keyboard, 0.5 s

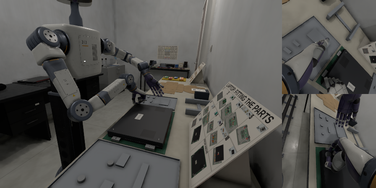R -10 357 895, 2 100 1, 76 -3 65, 8, tips 15 31 108, 19 64 109, 6 45 69, -10 42 63, -22 41 57. L 105 270 965, 1 50 -86, -70 -61 -37, 30, tips 56 -104 74, 27 -143 97, 4 -154 102, -18 -145 97, -40 -123 85. Base. Camera 380, 1 30 95, 100 -3 0

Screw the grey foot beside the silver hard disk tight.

R> z5 thumb -4 -9 2 index 1 10 2 L> x1
